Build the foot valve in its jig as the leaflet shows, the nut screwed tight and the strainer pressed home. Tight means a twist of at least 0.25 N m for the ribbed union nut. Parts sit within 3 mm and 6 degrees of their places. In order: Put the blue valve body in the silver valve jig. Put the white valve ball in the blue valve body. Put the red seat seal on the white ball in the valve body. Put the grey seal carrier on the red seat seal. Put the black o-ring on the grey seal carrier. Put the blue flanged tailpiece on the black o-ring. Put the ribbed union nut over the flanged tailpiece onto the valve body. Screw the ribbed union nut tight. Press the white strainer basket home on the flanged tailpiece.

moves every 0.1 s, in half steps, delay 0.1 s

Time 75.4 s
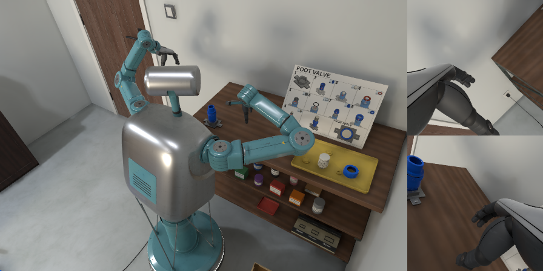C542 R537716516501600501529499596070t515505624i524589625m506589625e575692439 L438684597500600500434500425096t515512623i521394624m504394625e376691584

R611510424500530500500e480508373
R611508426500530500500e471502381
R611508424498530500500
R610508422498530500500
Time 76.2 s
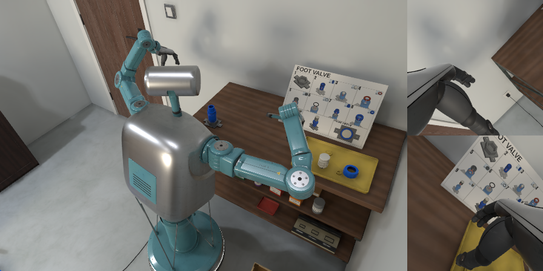C542 R584720483500600500568500573070t515505624i524589625m506589625e563695395 L438684597500600500434500425096t515512623i521394624m504394625e376691584

R610514420500530500500
R608516420500528498500
R606518423500528498500
R607520424500526498500
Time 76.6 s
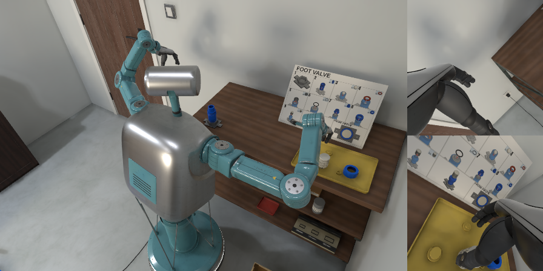C542 R610724463500600500584500555070t515505624i524589625m506589625e557694387 L438684597500600500434500425096t515512623i521394624m504394625e376691584

R603528427500524500500
R596534433500522500500
R573538448500516498500
R546536468500510498500
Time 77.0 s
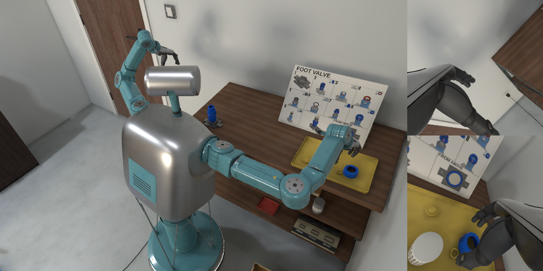C542 R629729450499600501591501541070t515505624i524589625m506589625e558694388 L438684597500600500434500425096t515512623i521394624m504394625e376691584

R522522487
hold
R500500502500500498500
hold
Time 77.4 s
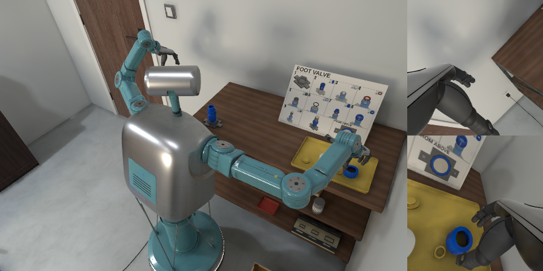C542 R635733445500600500593500537070t515505624i524589625m506589625e558695389 L438684597500600500434500425096t515512623i521394624m504394625e376691584

R500504500
R501522504
R503540505
R503546505
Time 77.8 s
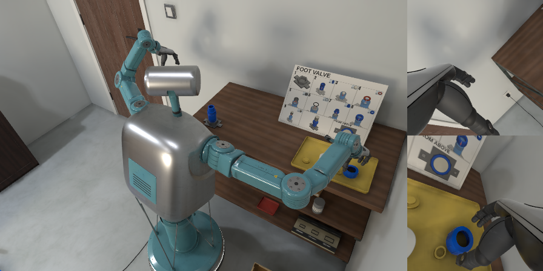C542 R635735445500600500593500537070t515505624i524589625m506589625e558695389 L438684597500600500434500425096t515512623i521394624m504394625e376691584

R500542502
R498524500
hold
hold
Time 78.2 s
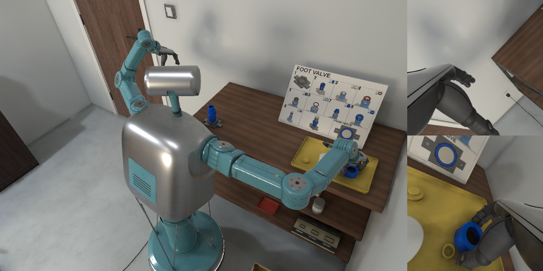C542 R636743446500600500593500537070t515505624i524589625m506589625e558695389 L438684597500600500434500425096t515512623i521394624m504394625e376691584

R500500500
Rt500504500i500498500m500497500
Rt500506500i500495500m500495500
Rm500495500
Rt500505500i500495500m500495500
Rt500505500i500495500m500495500
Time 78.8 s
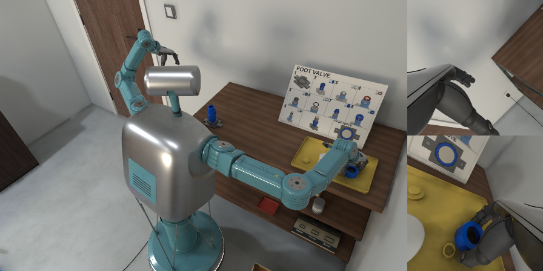C542 R636743446500600500593500537061t515510624i524585625m506585625e558695389 L438684597500600500434500425096t515512623i521394624m504394625e376691584

Ri500495500m500495500
Rt500504500i500495500m500495500
Rt500499500i499500500m500499500
Rt501507499i499498499m500497499
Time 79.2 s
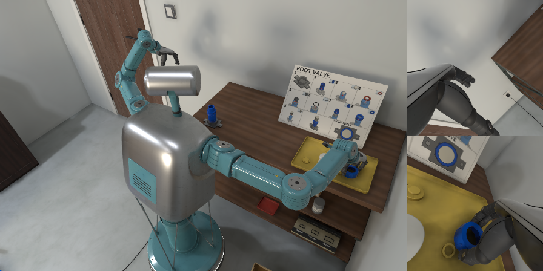C542 R636743446500600500593500537053t515512624i524580626m506580626e558695389 L438684597500600500434500425096t515512623i521394624m504394625e376691584

Rt501515498i499494499m500494498
R500496500t501520497i500491499m500492498
R502478500
R502460500t501519497i499490499m500490498
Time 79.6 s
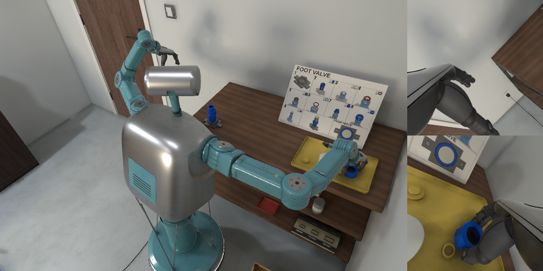C542 R636743446500600500593500537051t515514624i524580625m506580625e558695389 L438684597500600500434500425096t515512623i521394624m504394625e376691584

R500450502
R500448502
R500466502
R500488500
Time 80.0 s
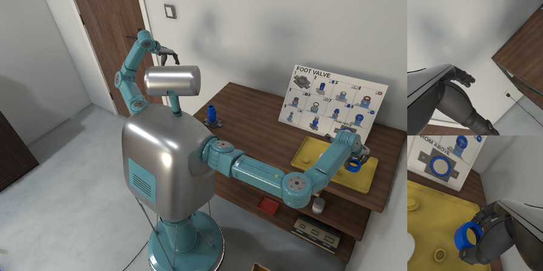C542 R636732446500600500593500537050t515514624i524580625m506580625e559695390 L438684597500600500434500425096t515512623i521394624m504394625e376691584

hold
hold
R479486515
R454472532500498500500
R429460550500490500500
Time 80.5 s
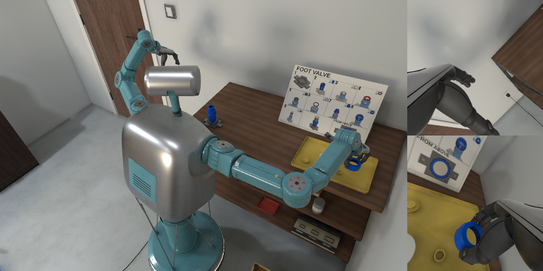C542 R634731447500600500593500537050t515514624i524580625m506580625e559695390 L438684597500600500434500425096t515512623i521394624m504394625e376691584

R414456559500480500500
R403454565500472500500
R398454570500468502500
R395458573500464502500
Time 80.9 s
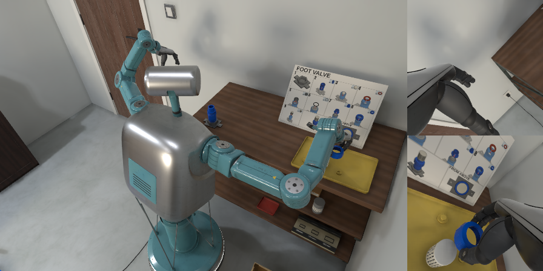C542 R617722459501600500588499548050t515514624i524580625m506580625e557693388 L438684597500600500434500425096t515512623i521394624m504394625e376691584

R395466575498460502500
R393470576498458502500
R391472576500456502500
R390476578500454502500
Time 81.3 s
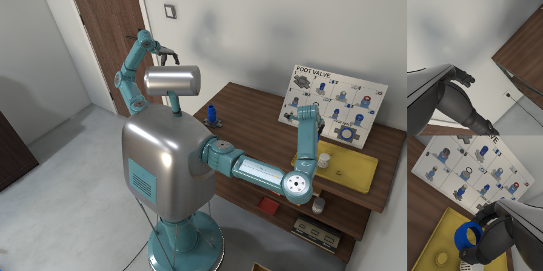C542 R595714475501600500571500570050t515514624i524580625m506580625e561694392 L438684597500600500434500425096t515512623i521394624m504394625e376691584

R390480580500452502500e536500564
R390480580500450502500e536496572
R392480578500450502500
R389486576500450502500
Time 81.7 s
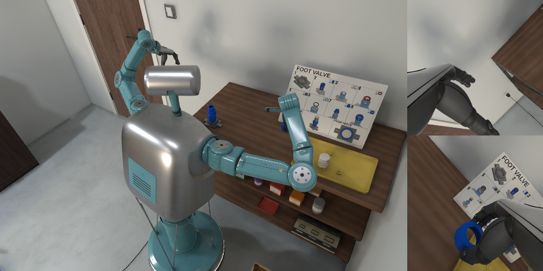C542 R572710491501600500543500590050t515514624i524580625m506580625e568694405 L438684597500600500434500425096t515512623i521394624m504394625e375691584

R389490574500452502500
R385492573500452500500
R387494573500452500500e514492614
R388496579500452502500e504488618
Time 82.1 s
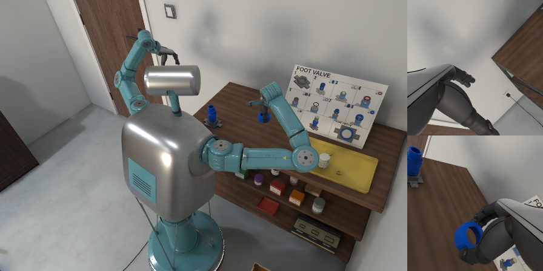C542 R546707509501600499505500600050t515514624i524580625m506580625e575694432 L438684597500600500434500425096t515512623i521394624m504394625e375691584

R391496582500454502500
R389500583502458502500
R388502581502462502500
R389506576502466502500
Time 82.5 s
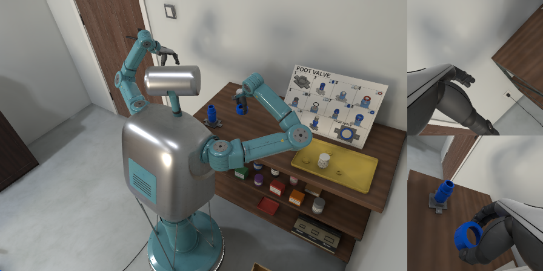C542 R525707524500600500476501597050t515514624i524580625m506580625e573693453 L438684597500600500434500425096t515512623i521394624m504394625e376691584

R391506574502468502500
R397512573500470500500
R406516569500474500500
R428522554502482502500
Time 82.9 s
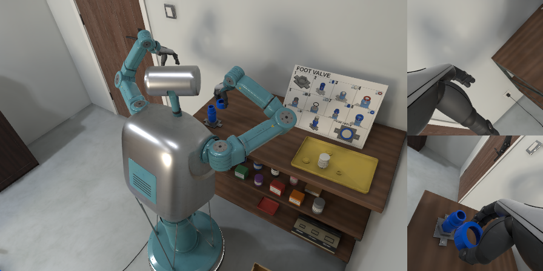C542 R502708540500600499453501588050t515514624i524580625m506580625e563692477 L438684597500600500434500425096t515512623i521394624m504394625e376691584

R452522537502488502500
R479516517
R493506506
hold
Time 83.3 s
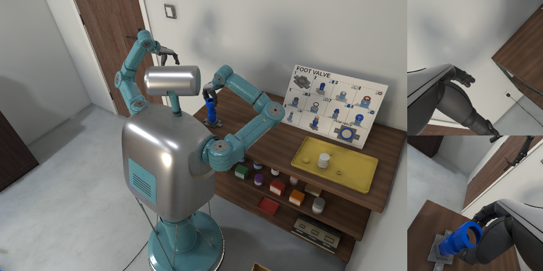C542 R491712548500600499444501583050t515514624i524580625m506580625e556693487 L438684597500600500434500425096t515512623i521394624m504394625e376691584

hold
R502512500t501523496i499488499m499488498
R500526498t503536490i499482497m499482495
R500538498t504541487i498479496m499480494
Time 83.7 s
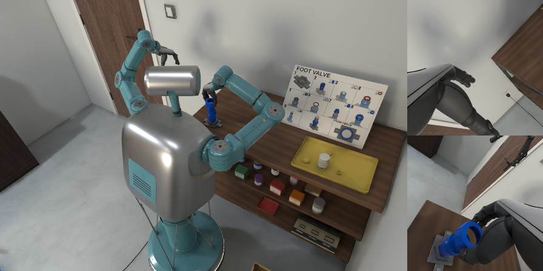C542 R491713548500600500445500583050t515514624i524579625m506579625e556694487 L438684597500600500434500425096t515512623i521394624m504394625e376691584

R500544498t504542487i498478496m500479494
R500544500
R500538502500502500500
R500522502500514500500
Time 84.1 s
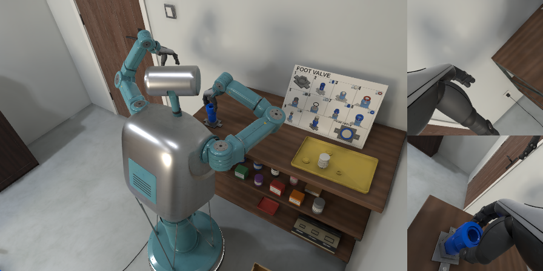C542 R491723548500600500445500583049t515515624i525579625m506579625e557700485 L438684597500600500434500425096t515512623i521394624m504394625e376691584

R500508500502532500500
R500504500500552500500
R500504500500570500500
R500504500500584500500
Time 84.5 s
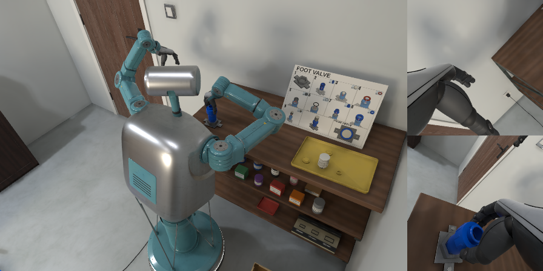C542 R491724548500600500464499593049t513515624i525578625m506579625e557698486 L438684597500600500434500425096t515512623i521394624m504394625e376691584

R500504500500592500500t506542486
R500504500498594500500e451432539
R500504498498594498500e440400535
R500504498500594498500e428390529
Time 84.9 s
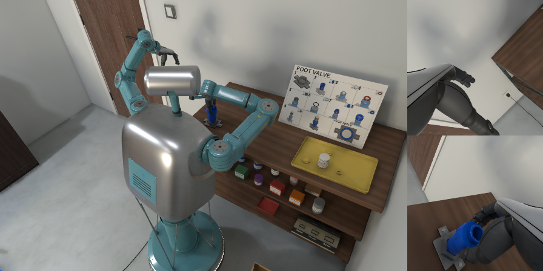C542 R490724548499600500534500594049t514515624i525578625m506579625e547683494 L438684597500600500434500425096t515512623i521394624m504394625e376691584

R500504498500596498500e417394524
R500504498500596500500e408414521 Le498498498
R500504500500596500500
R500504500498596500500
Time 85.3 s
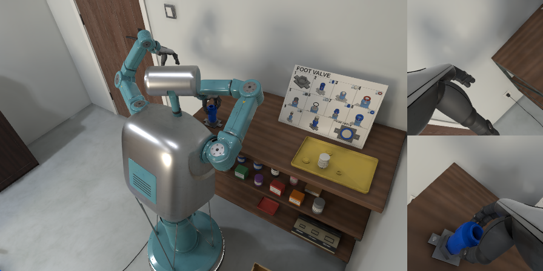C542 R490724548500600501581500559049t514515624i525579626m506579625e533668498 L438684597500600500434500425096t515512623i521394624m504394625e376691584

R502504500498592500500e435508530
R500504498500584498500e438492517
R500504498500570498500
R500504498500542500500
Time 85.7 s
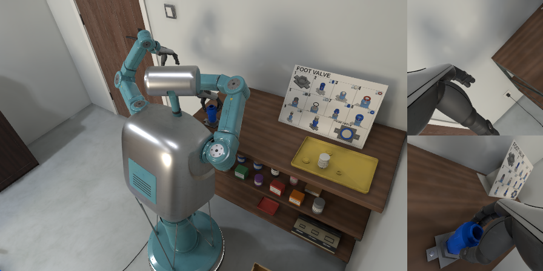C542 R490724549500600501600500497049t514515624i525579626m506579625e520667503 L438684597500600500434500425096t515512623i521394624m504394625e376691584

hold
hold
hold
Rt504533492i497483497m500484496
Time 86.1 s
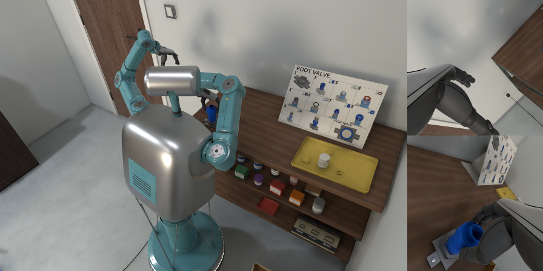C542 R490724549500600501598500479049t515515624i525579626m506579625e517667504 L438684597500600500434500425096t515512623i521394624m504394625e376691584

Rt501511499i499494500m500494499
Rt500499500i500501500m500501500
R500504500t500499500i500501500
R500504500t500499500i500502500m500502500
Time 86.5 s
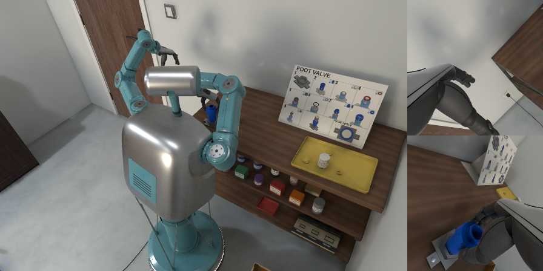C542 R490725548500600501598500479052t515513624i525580626m506580625e517667504 L438684597500600500434500425096t515512623i521394624m504394625e376691584

Rt500499500i500502500m500502500
Rt500495500i500506500m500506500
Rt500491500i499508500m500508500
Rt500494500i499505500m500505500
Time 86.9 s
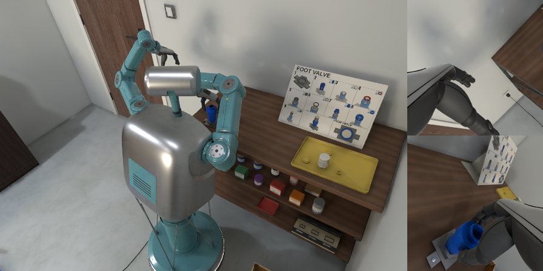C542 R490725548500600500598500479060t515509624i525584626m506584625e517668504 L438684597500600500434500425096t515512623i521394624m504394625e376691584

Rt500499500i499501500m500501500
R500500500500496500500
R500500500500474500500
R500500500500446500500
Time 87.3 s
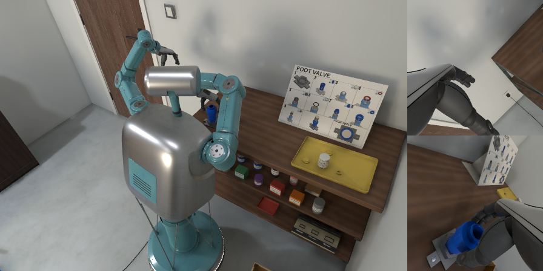C542 R490725548500600501598500482066t515506624i524587626m506587625e517667504 L438684597500600500434500425096t515512623i521394624m504394625e376691584

R500500500500424500500t500501500
R500500500500412500500
R500500502500406500500
R500498502500404500500
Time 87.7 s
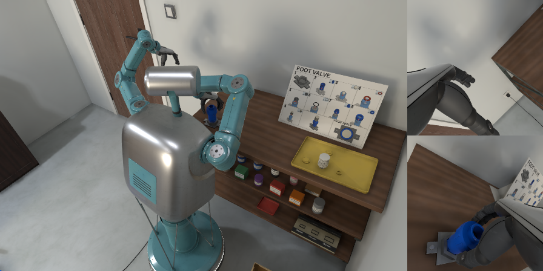C542 R490725548500600500592500538066t515506624i524587626m506587625e525665500 L438684597500600500434500425096t515512623i521394624m504394625e376691584

R502500500500404500500e573500458
R502500498498406500500
R500500500498406500500
R500500502500404502500
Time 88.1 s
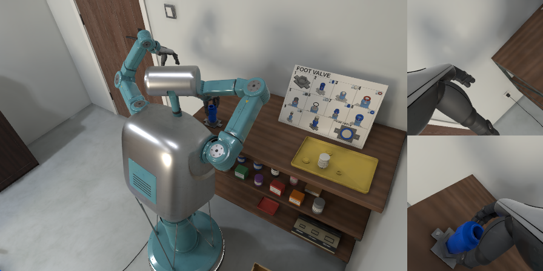C542 R490725548500600500546500589066t515507624i524587626m506587625e540664492 L438684597500600500434500425096t515512623i521394624m504394625e376691584

R500498502500404502500
R502498500500408500500
R500500500500418500500
R498500502500432502500
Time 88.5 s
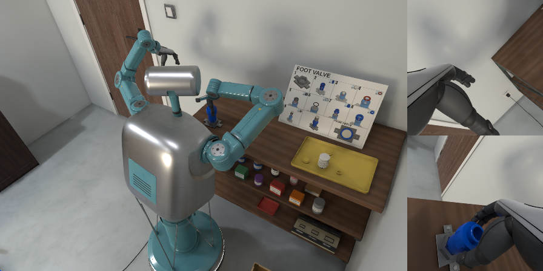C542 R490725548501600500480500598066t515507624i524587626m506587625e554673483 L438684597500600500434500425096t515512623i521394624m504394625e376691584

R498500502500458502500
R500500500
hold
hold
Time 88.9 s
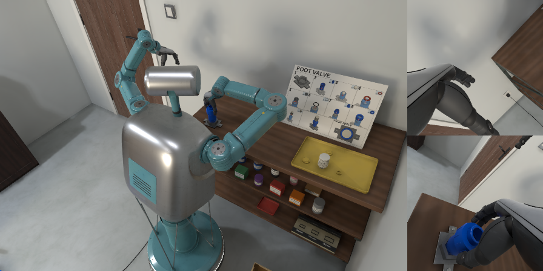C542 R490725548499600501456499590066t515507624i524587626m506587625e558678481 L438684597500600500434500425096t515512623i521394624m504394625e376691584

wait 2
Rt500505500i500496500m500494500
Rt500511500i500490500m500489500
Rt500511500i500489500m500488500
Rt500506500i500489500m500488500
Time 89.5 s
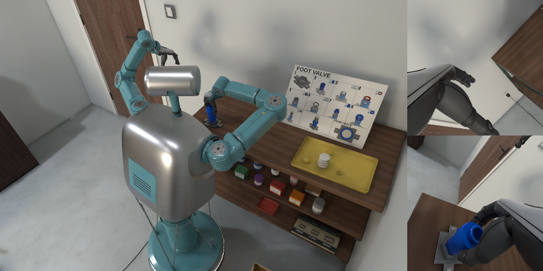C542 R490725548499600501456499590052t515512625i524579626m506579626e558678481 L438684597500600500434500425096t515512623i521394624m504394625e376691584

Rt500505499i500497499m500497499
Rt502523496i499491498m500490496
Rt503539490i498485496m499484494
Rt504542488i498481496m499481494
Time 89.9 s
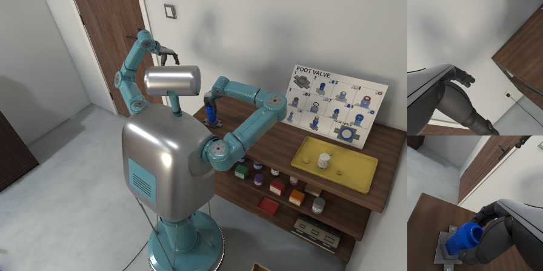C542 R490725548499600501456499590050t515513624i524578625m506578625e558678481 L438684597500600500434500425096t515512623i521394624m504394625e376691584

R500500500500514500500t504543487i498479495m499478493
R500500500500540500500e485470505
R500500500500566498500
R500500500500582498500
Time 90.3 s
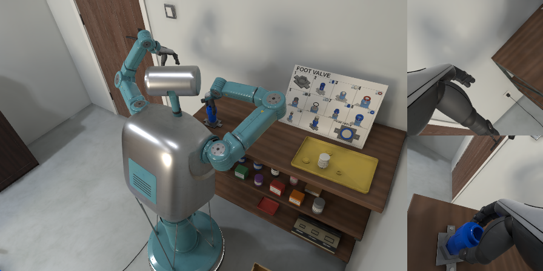C542 R490725548500600500474500597049t515514624i525577625m506578625e557675481 L438684597500600500434500425096t515512623i521394624m504394625e376691584

R500500500500592500500
R502500500500594502500
R502502500500594500500
R502502500500594500500
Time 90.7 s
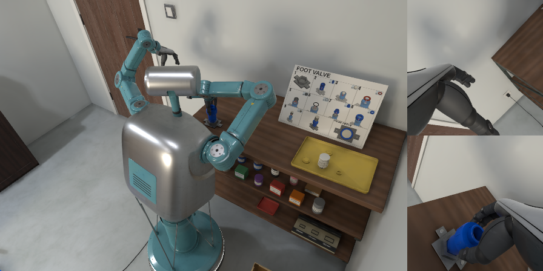C542 R490725549500600500538500592049t515514624i525577625m506578625e546667488 L438684597500600500434500425096t515512623i521394624m504394625e376691584

R500502498500594500500
R500502498500594500500
R500500498500594498500e428498536
R500500498500594498500
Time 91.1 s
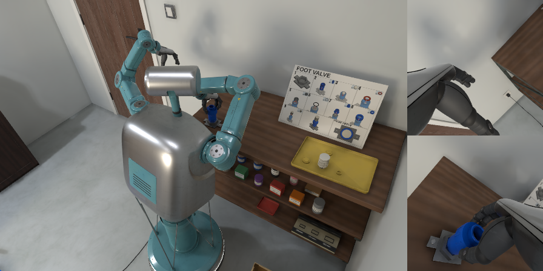C542 R491725549500600500588500547049t515514624i525577625m506578625e531664497 L438684597500600500434500425096t515512623i521394624m504394625e376691584

R500500498500588500500
R502500500500576500500
R502500500500554500500
R500500500500526500500
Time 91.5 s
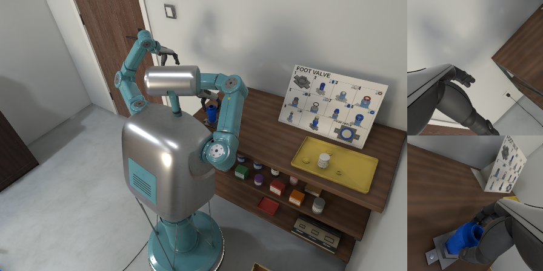C542 R491725548500600500599500489049t515514624i525577625m506578625e519666503 L438684597500600500434500425096t515512623i521394624m504394625e376691584

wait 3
Rt502523496i498489498m500489497
Rt500499500i500499500m500499500
Ri500501500m500501500
Rt500499500i500502500m500502500
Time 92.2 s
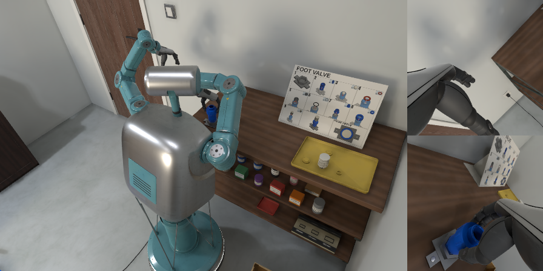C542 R491725548500600500598500483051t515512624i524578625m506578625e517667504 L438684597500600500434500425096t515512623i521394624m504394625e375691584

Rt500499500i500502500m500502500
Rt500499500i500503500m500503500
Rt500493499i500508500m500508500
Rt500495500m500507500
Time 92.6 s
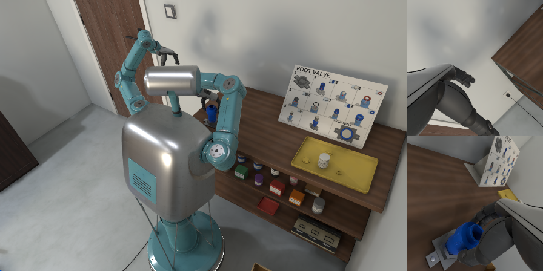C542 R491725548500600500598500483057t515510624i525581625m506581625e517667504 L438684597500600500434500425096t515512623i521394624m504394625e375691584

Rt500497500i499504500m501504500
Rt500501500
R500500500500486500500
R500500500500460500500
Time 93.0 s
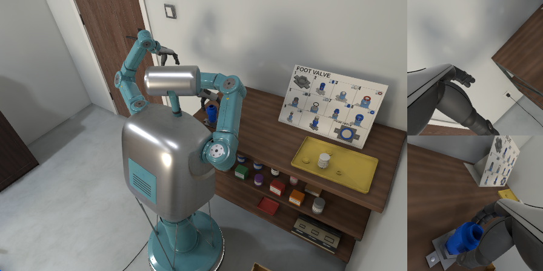C542 R491725548500600500599500484066t515506624i524587625m506587625e517667504 L438684597500600500434500425096t515512623i521394624m504394625e375691584

R500500502500434500500
R502500502500416500500
R502500500500408500500
R500500500500404500500
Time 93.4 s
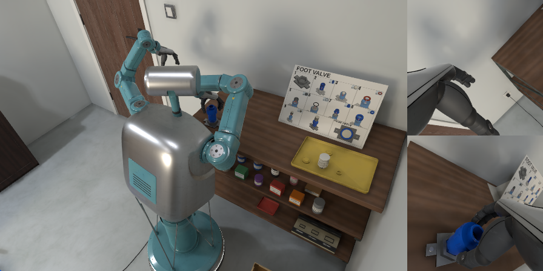C542 R491725549500600500591500542065t515507624i524587625m507587625e528664499 L438684597500600500434500425096t515512623i521394624m504394625e375691584

R498500500500404502500e571496459
R498500500500404502500
R500500500500404500500
R500500500500406500500
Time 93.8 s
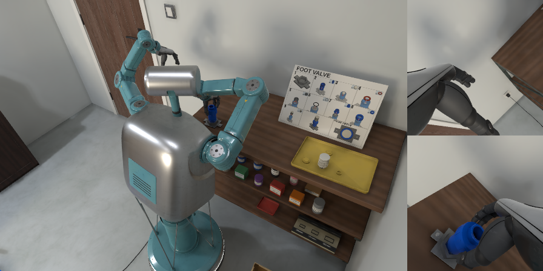C542 R490725548500600500550500587065t515507624i524587625m507587625e539664492 L438684597500600500434500425096t515512623i521394624m504394625e375691584

R500500500500406500500
R500500500498404502500
R500500500498410502500
R500500502500422502500
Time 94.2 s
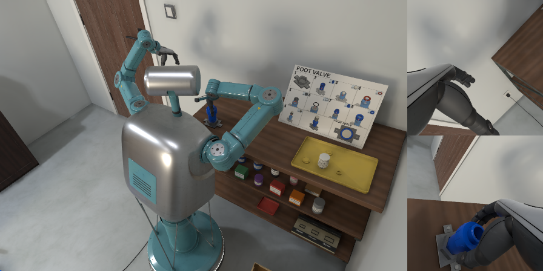C542 R490725548500600500483500598065t515507624i524587625m507587625e554671483 L438684597500600500434500425096t515512623i521394624m504394625e375691584

R500500502500446500500
R500500502500474500500
hold
hold
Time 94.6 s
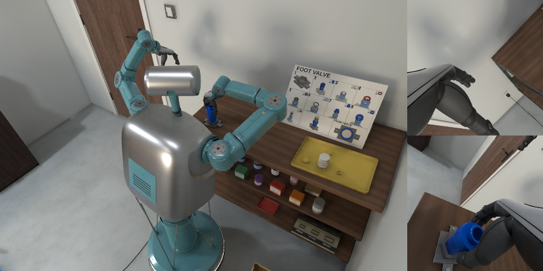C542 R490725549500600500452500588065t515507624i524587625m507587625e558678481 L438684597500600500434500425096t515512623i521394624m504394625e375691584

hold
Rt500507500i500494500m500494500
Rt500512500i500488500m500489500
Rt500513500i500488500m500488500
Rt500499500i500492500m500488500
Rt501514498i499495499m500495498
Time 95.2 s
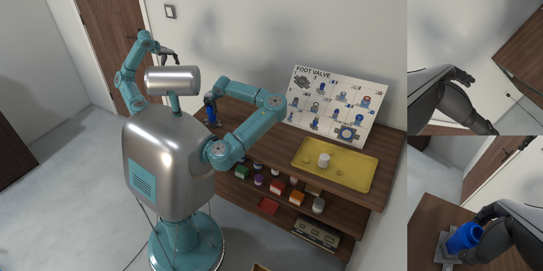C542 R490725549500600500452500588052t515512624i524579625m507579626e558678481 L438684597500600500434500425096t515512623i521394624m504394625e375691584

Rt503532493i498488498m499489496
Rt504546487i498483496m499484494
Rt504542487i498481496
R500500500500514500500t504543486i498478495m500479493
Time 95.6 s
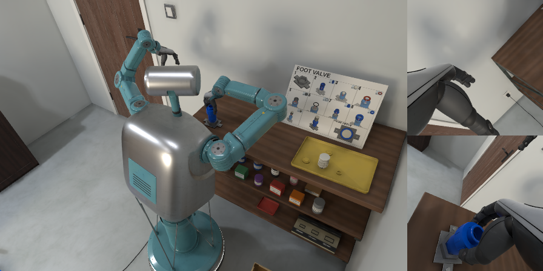C542 R490725548500600500452500588050t515514624i524578625m506578625e558678481 L438684597500600500434500425096t515512623i521394624m504394625e375691584

R500500500500540500500
R500500500500566500500
R500500500500586500500
R500500500500596500500e443446532
